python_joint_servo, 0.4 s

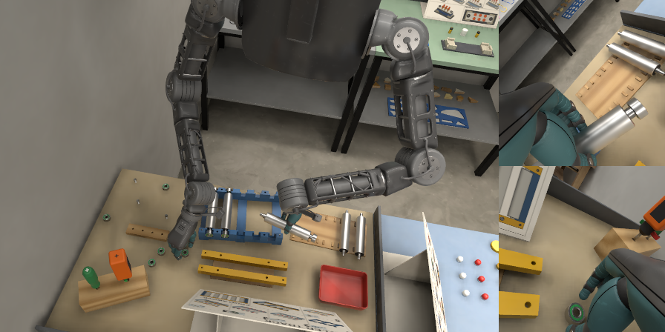R joints 2 21 -37 81 -18 -51 68, 454 -200 24, -1 0 -100, 95 -31 0, 23, tips 15 21 124, 15 73 125, 7 43 74, -10 40 66. L joints 29 30 -66 102 56 -98 -127, 337 103 165, 28 -8 -96, 95 -13 29, 26, tips 15 -27 124, 21 -68 125, 4 -68 125, -13 -68 121. Torso joints 660. Base. Camera 981 114 1211, -61 -15 -78, -30 95 6
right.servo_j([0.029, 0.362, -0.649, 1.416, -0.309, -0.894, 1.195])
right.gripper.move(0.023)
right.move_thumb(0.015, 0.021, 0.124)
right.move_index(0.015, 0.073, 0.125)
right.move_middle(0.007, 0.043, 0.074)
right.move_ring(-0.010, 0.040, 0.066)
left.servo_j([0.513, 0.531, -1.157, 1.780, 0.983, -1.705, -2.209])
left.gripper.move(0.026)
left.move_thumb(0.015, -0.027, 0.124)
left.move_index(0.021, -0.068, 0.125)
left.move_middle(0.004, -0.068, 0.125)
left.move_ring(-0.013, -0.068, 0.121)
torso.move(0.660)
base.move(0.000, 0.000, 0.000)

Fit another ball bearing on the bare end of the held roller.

right.servo_j([0.035, 0.349, -0.650, 1.379, -0.324, -0.870, 1.207])
right.move_thumb(0.015, 0.020, 0.124)
left.servo_j([0.513, 0.531, -1.156, 1.781, 0.983, -1.706, -2.208])
left.gripper.move(0.011)
left.move_thumb(0.016, -0.048, 0.118)
left.move_index(0.020, -0.054, 0.121)
left.move_middle(0.004, -0.062, 0.123)
left.move_ring(-0.012, -0.065, 0.121)
